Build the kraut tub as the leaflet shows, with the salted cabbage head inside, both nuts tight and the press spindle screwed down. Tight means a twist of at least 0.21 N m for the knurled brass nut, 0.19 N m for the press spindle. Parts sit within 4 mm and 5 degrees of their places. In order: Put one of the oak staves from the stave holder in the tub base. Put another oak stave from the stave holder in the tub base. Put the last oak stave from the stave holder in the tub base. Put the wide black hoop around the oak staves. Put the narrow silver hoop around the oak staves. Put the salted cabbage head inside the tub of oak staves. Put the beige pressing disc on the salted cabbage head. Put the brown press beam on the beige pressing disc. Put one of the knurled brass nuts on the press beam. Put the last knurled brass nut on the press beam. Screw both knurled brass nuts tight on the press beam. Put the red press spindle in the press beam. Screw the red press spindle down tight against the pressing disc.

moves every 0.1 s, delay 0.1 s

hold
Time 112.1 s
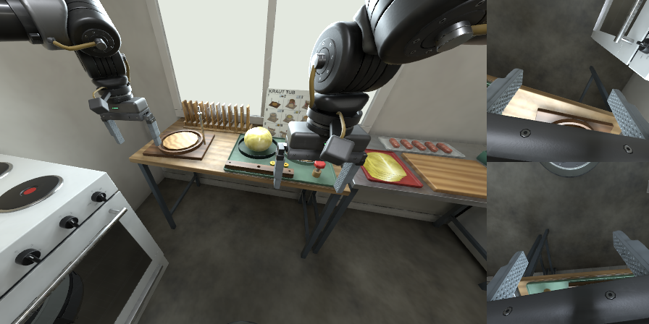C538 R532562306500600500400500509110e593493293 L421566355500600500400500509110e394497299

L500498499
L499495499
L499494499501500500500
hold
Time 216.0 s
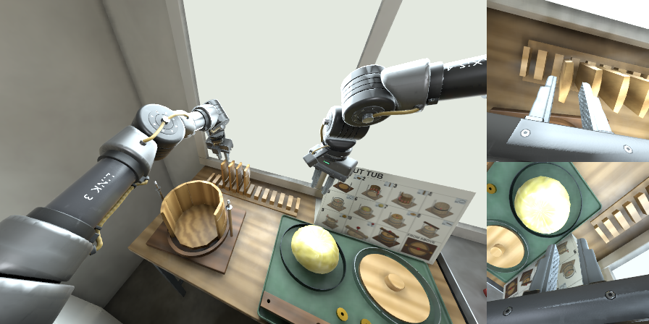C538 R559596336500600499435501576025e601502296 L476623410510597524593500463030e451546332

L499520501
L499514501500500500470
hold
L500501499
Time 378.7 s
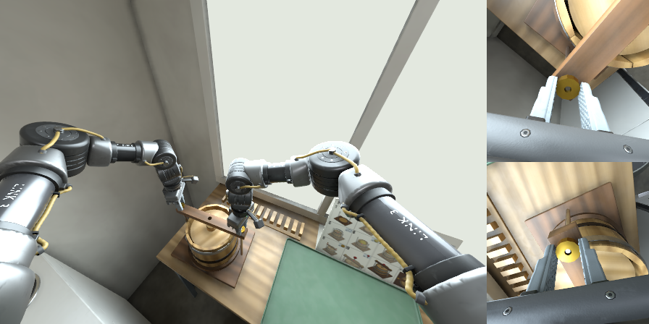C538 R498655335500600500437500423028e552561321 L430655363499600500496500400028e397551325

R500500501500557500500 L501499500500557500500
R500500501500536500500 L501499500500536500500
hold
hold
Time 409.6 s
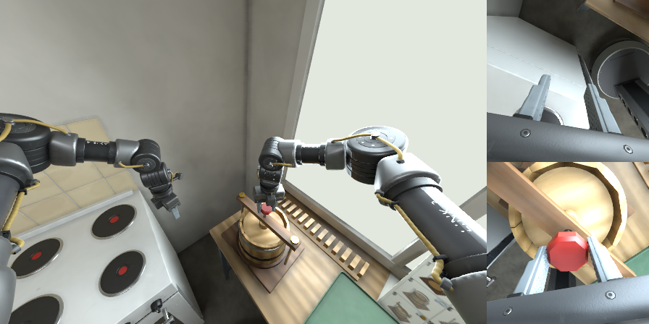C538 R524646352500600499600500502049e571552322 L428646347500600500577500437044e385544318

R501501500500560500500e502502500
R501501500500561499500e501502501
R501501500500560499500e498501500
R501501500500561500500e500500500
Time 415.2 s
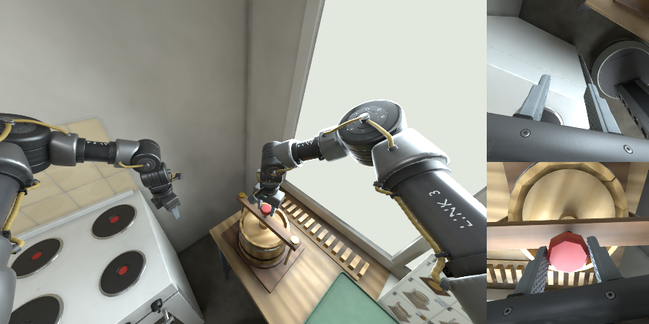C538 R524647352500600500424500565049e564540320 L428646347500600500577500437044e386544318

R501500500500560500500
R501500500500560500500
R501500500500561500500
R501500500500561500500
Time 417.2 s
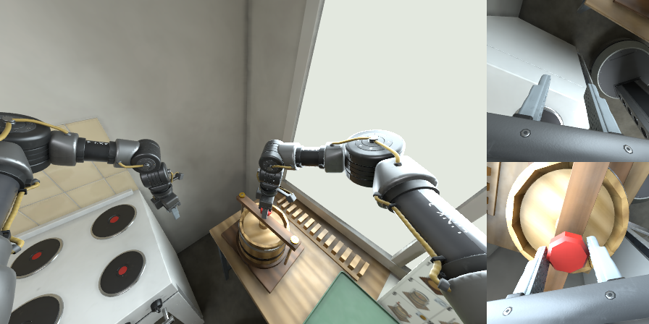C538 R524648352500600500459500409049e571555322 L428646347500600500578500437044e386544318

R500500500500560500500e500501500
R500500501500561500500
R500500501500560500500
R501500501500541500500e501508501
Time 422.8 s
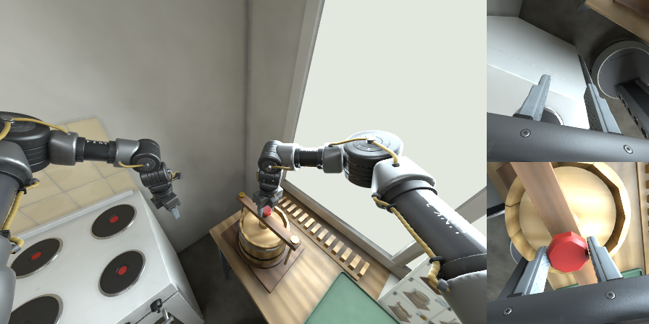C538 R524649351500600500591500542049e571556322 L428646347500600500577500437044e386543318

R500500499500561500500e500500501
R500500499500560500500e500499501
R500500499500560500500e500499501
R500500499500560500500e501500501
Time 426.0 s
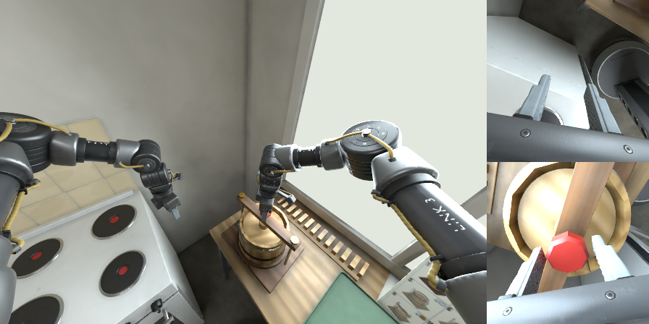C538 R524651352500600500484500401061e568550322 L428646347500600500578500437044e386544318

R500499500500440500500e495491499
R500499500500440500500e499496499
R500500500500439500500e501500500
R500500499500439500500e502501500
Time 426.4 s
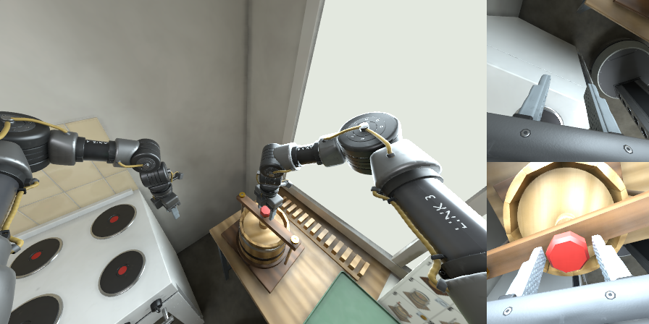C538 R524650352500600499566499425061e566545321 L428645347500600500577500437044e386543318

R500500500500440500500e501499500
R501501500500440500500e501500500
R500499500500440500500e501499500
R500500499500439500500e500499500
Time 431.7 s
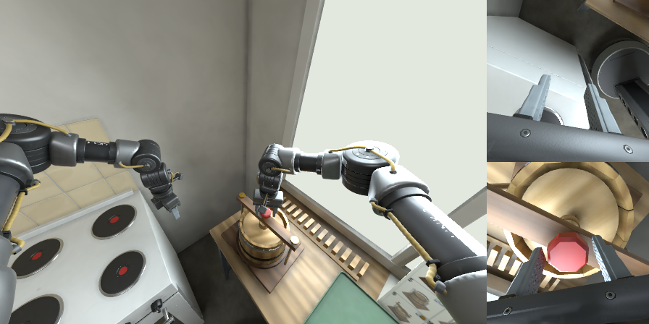C538 R524653352500600501401500513061e572562322 L428646347500600500577500437044e385544318

R501501500500491500500
R501501500500469500500
R500500500500451500500
R499499500500443500500e495486501
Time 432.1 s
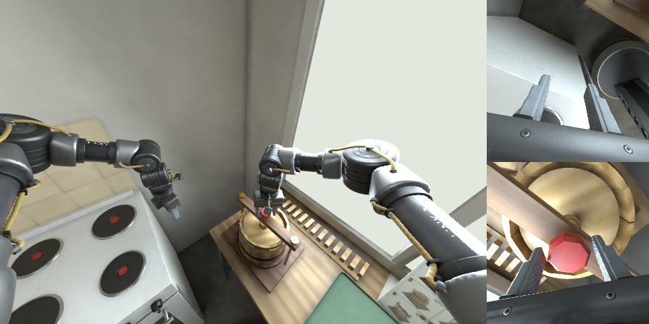C538 R524653351500600500401500484061e572561322 L428646347500600500577500437044e385544318

R500499500500442500500
R500499500500442500500e493482500
R500499500500442500500
R500500500500442500500
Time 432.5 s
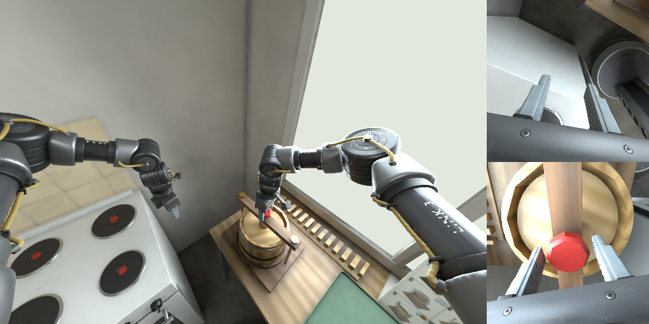C538 R524652352500600500448500415061e570554322 L428646347500600500578500437044e385544318

R500500499500443500500
R500500500500443500500
R500499500500443500500e493491499
R500500500500442500500e499499500
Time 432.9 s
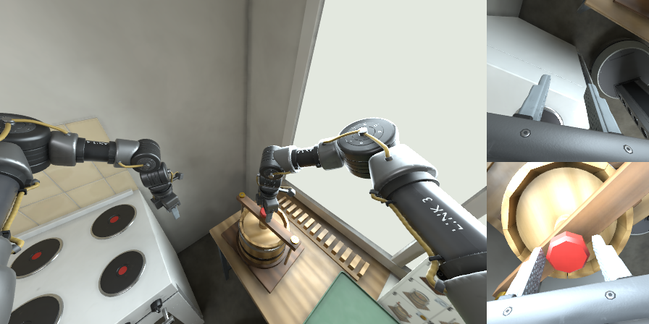C538 R524652352500600500530500404061e566548322 L428646347500600500577500437044e385544318

R500500500500442500500e500500500
R501500500500442500500e500498500
R501500499500442500500e500500500
R500499500501442500500e500500500
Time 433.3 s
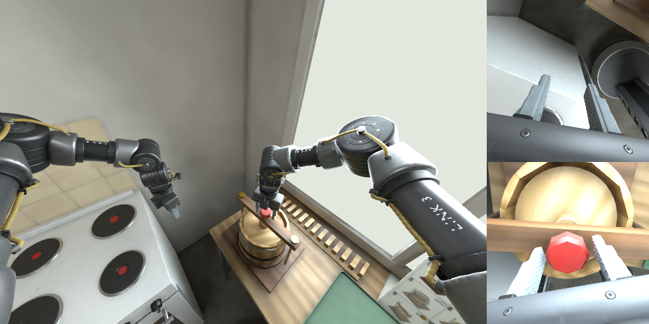C538 R524652352500600499592500460061e565548321 L428646347500600500578500437044e385544318

R499500500500443500500e500500500
R500500500500442500500e500499500
R500500500500442500500e500499500
R500500500500442500500e501500500
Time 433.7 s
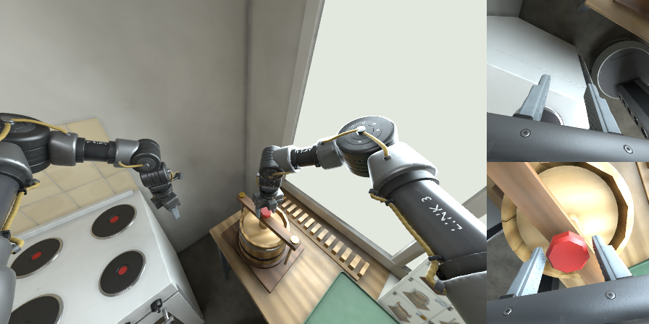C538 R524652352500600500590500543061e565548321 L428646347500600500578500437044e385544318

R500500500500451500460e501500500
R500499500500473500460
R500499500500492500460
R500500500500499500460
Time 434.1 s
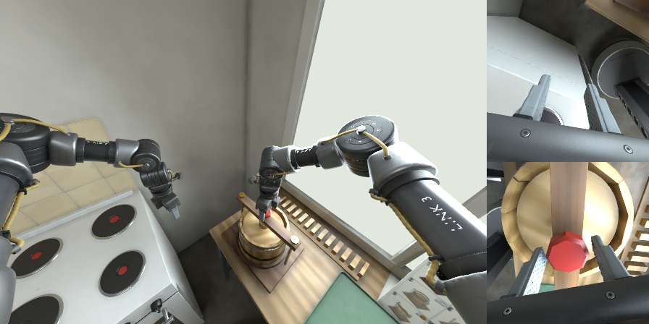C538 R524652352500600500554500584051e565547321 L428646347500600500577500437044e385544318

R501500500500501500490
R501500500500501500490
R501500500500509500490
R501501500500530500500
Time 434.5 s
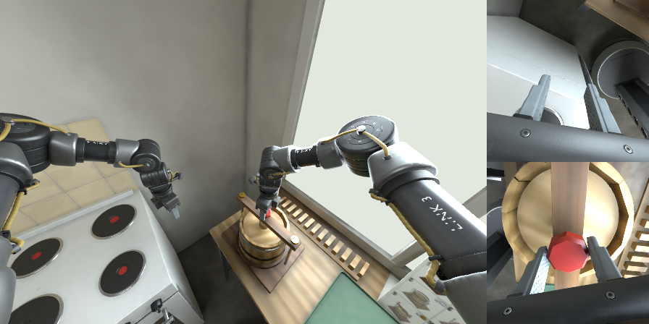C538 R524652352500600500555500584049e565547321 L428646347500600500577500437044e386544318

R501501500500549500500
R501501500500556500500
R501501500500557500500
R501501500500557500500
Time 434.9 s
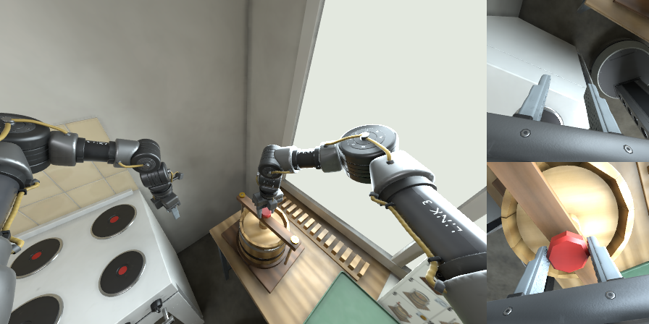C538 R524652352500600500596500529049e568552322 L428646347500600500577500437044e385544318

R501501500500557500500
R501501500500558500500
R501501500500548500500e502506500
R501500500500526500500
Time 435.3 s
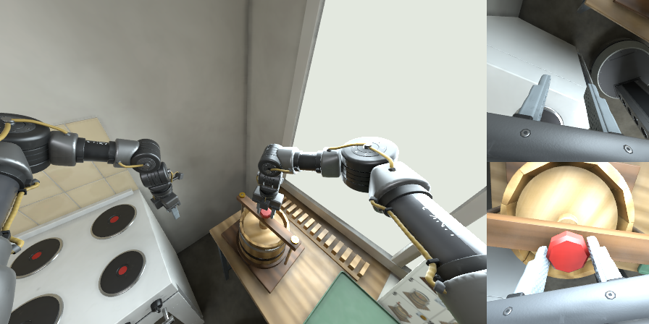C538 R524653352500600500586500448049e571559322 L428646347500600500577500437044e386544318

hold
R501500500500501500500
hold
hold
R501500500500508500500
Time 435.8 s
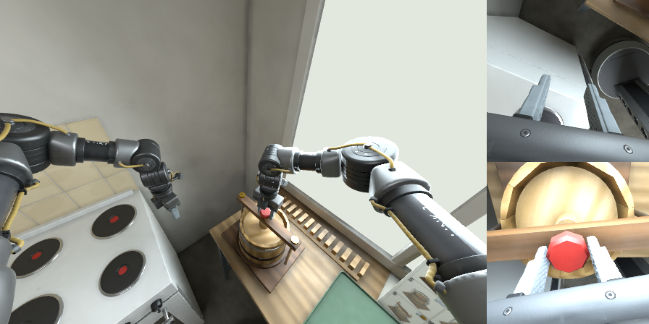C538 R524653352500600499577500436049e571559322 L428646347500600500578500437044e386544318

R500500500500517500500e500499499
R500500500500520500500e498495500
R500500500500520500500
R500500500500520500500
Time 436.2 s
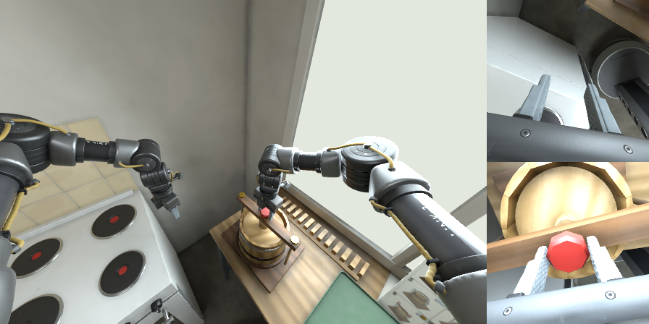C538 R524653352500600499563500423049e570559322 L428646347500600500578500437044e385544318

R501500500500520500500
R501500500500520500500e500497500
R501500500500521500500
R500500500500521500500
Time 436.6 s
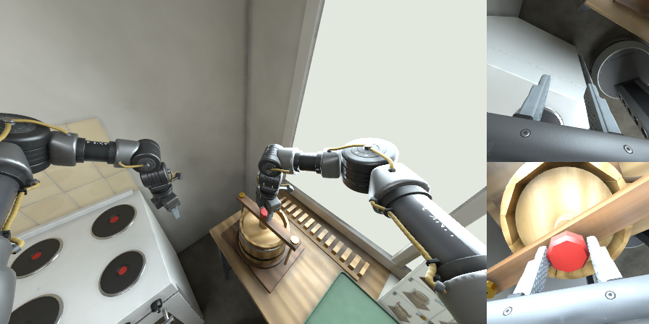C538 R524653352500600500538500408049e571559322 L428646347500600500577500437044e385544318

R500500500500521500500
R500501500500521500500e499499500
R500501500500520500500e497494501
R500501500500516500500
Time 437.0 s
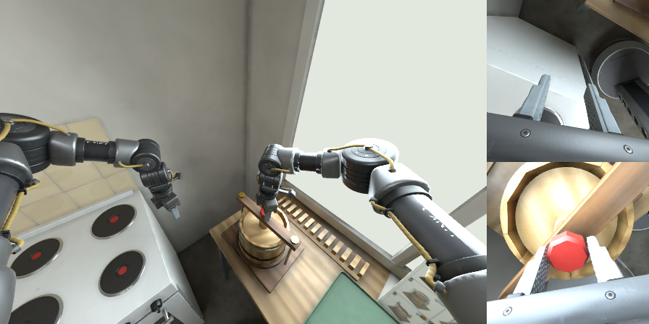C538 R524653352500600500509500400049e571560322 L428646347500600500577500437044e385544318

R500500500500499500500
hold
hold
hold
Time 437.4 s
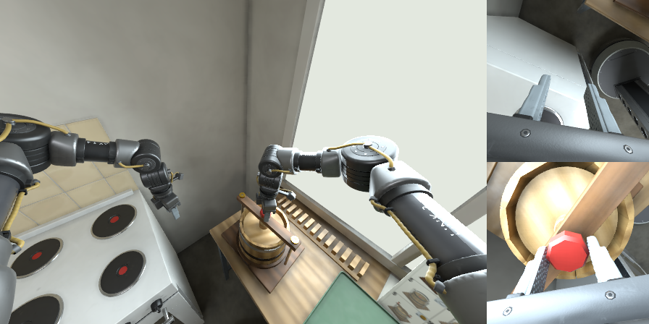C538 R524653352500600500502500400049e571559322 L428646347500600500578500437044e386544318

hold
R500500500500500500500
R500500500500502500500
R500500500500504500500
R501500500500506500515
hold
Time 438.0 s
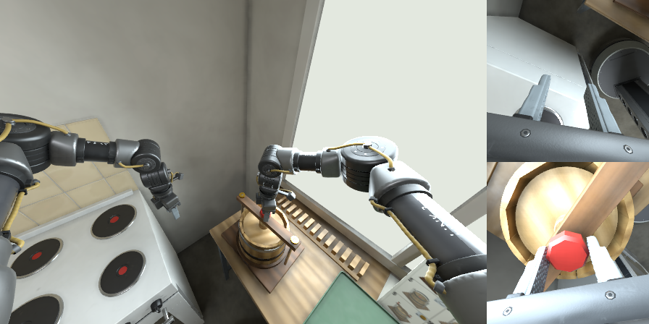C538 R524653352500600500500500400049e570559322 L428646347500600500577500437044e385544318

hold
hold
hold
hold
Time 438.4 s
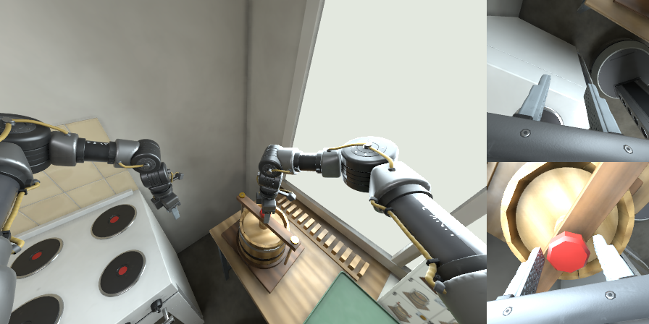C538 R524653352500600500497500400064e571559322 L428646347500600500577500437044e385544318

R499499500
R499493500
R500484499
R503473492e508474499
R506465483e516465497
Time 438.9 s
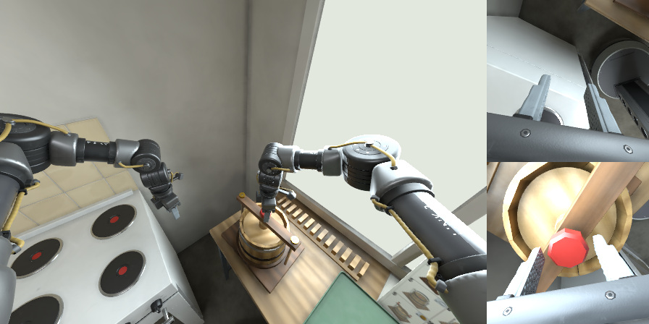C538 R524650351500600500497500400064e571557322 L428646347500600500578500437044e386544318

R509466471e520463495
R511472461e522471494
R512474457e525476493
R513476457e524480492
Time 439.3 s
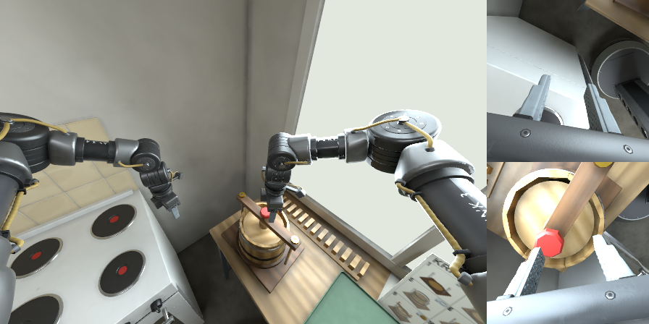C538 R526637343500600500497500400064e579542320 L428645347500600500578500437044e385544318

R513477458e519476491
R512479461e514472490
R508484470e509478492
R504490480
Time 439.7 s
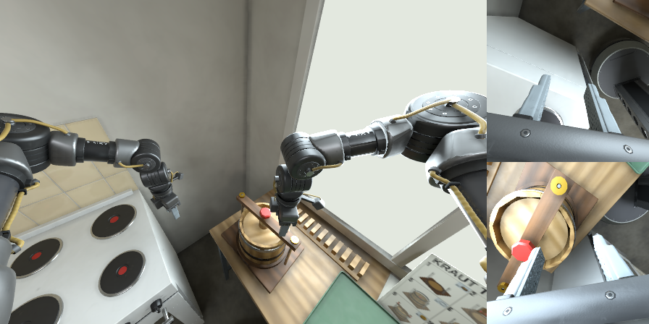C538 R532627323500600501497501400064e587532316 L428646347500600500578500437044e385544318

R502495491
hold
hold
hold
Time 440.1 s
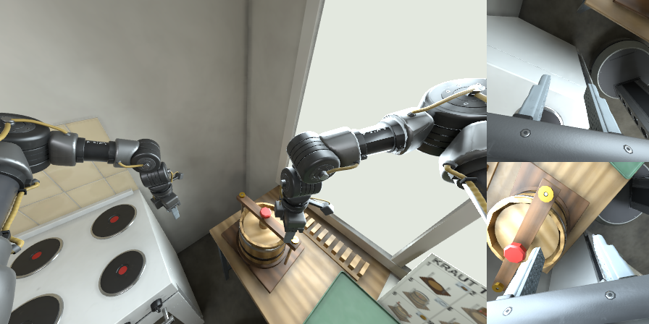C538 R534624318500600500497500400064e589529315 L428646347500600500577500437044e385544318

hold
hold
hold
hold
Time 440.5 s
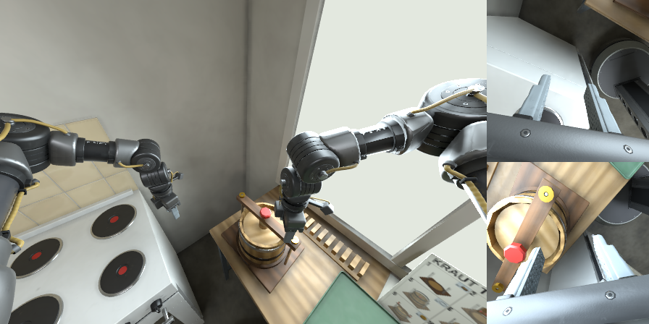C538 R534624318500600500497500400064e589529315 L428646347500600500578500437044e385544318

hold
hold
hold
hold
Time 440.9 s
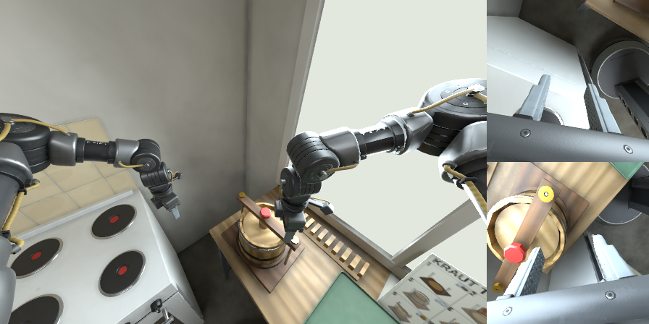C538 R533624318500600500497500400064e589529315 L428646347500600500577500437044e385544318

hold
hold
hold
hold
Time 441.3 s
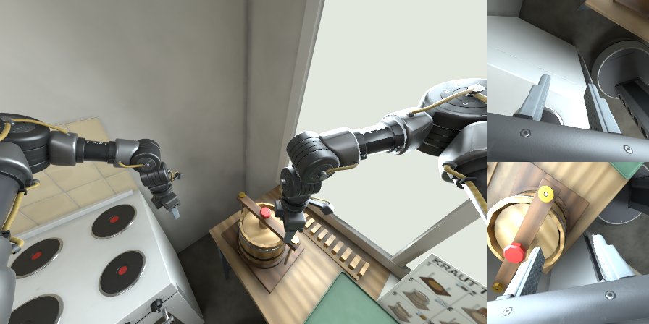C538 R533624318500600500497500400064e589529315 L428646347500600500577500437044e385544318

done
